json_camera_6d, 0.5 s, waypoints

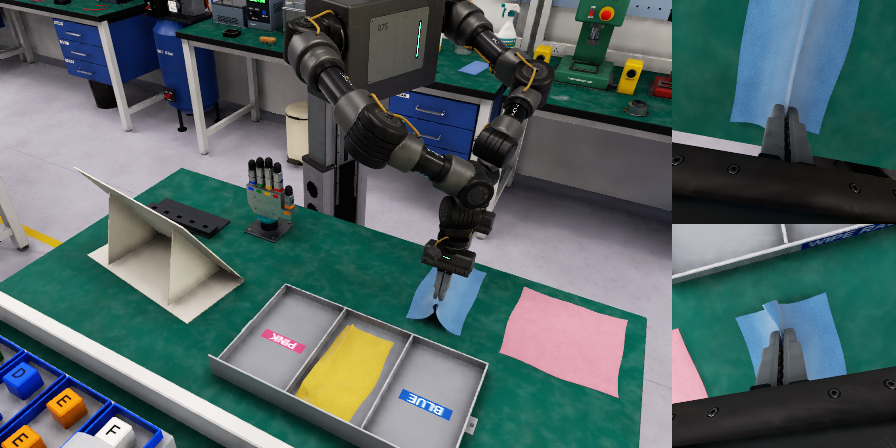R 245 166 1212, -13 91 38, -88 -29 38, 2. L 330 73 1341, -13 91 38, -88 -29 38, 2. Base. Camera 924, 1 -81 -59
{"right": {"position": [0.245, 0.166, 1.212], "rotation": [-0.454, 0.287, -0.844, -0.881, -0.285, 0.377], "gripper": 0.002}, "left": {"position": [0.330, 0.073, 1.341], "rotation": [-0.453, 0.285, -0.845, -0.881, -0.286, 0.376], "gripper": 0.002}, "base": [0.000, 0.000, 0.000]}

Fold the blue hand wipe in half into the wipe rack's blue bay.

{"right": {"position": [0.247, 0.131, 1.187], "rotation": [-0.447, 0.289, -0.847, -0.885, -0.280, 0.371], "gripper": 0.002}, "left": {"position": [0.330, 0.038, 1.316], "rotation": [-0.449, 0.292, -0.845, -0.883, -0.287, 0.370], "gripper": 0.002}, "base": [0.000, 0.000, 0.000]}
